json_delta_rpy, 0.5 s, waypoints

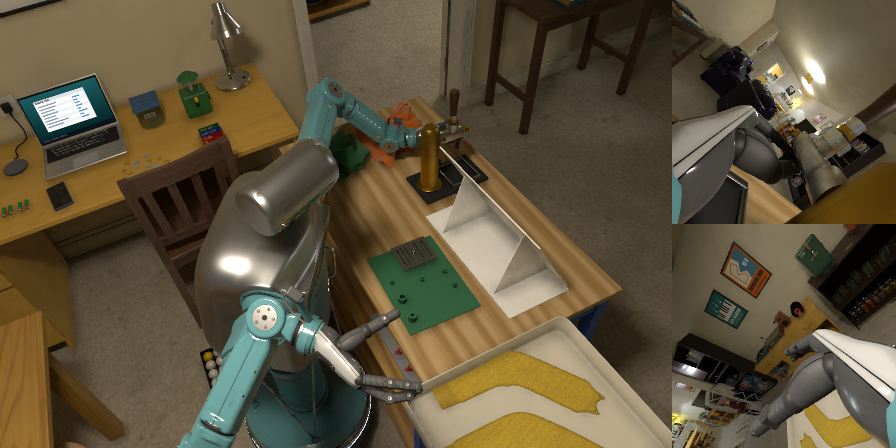R 408 -358 481, 93 37 1, 35 -89 -29, 96, tips 15 -12 123, 21 106 124, 4 106 125. L 480 563 162, 75 -64 15, -65 -76 0, 6, tips 16 -30 124, 16 -59 125, 6 -44 65. Base. Camera 461 -762 1223, -20 65 -73, 98 18 -11

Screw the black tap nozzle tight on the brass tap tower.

{"right": {"position": {"x": 0.2, "y": 0.4, "z": 0.1}, "rotation": {"roll": 0.0, "pitch": 0.1, "yaw": 0.0}}, "left": {"position": {"x": 0.2, "y": -0.6, "z": 0.1}, "rotation": {"roll": -0.4, "pitch": 0.0, "yaw": 6.0}, "grip": 0.00, "thumb": {"thumb_x": 1.6, "thumb_y": -19.3, "thumb_z": -6.2}, "index": {"index_x": 3.1, "index_y": 16.3, "index_z": -6.5}, "middle": {"middle_x": 0.0, "middle_y": -1.0, "middle_z": -1.8}}}
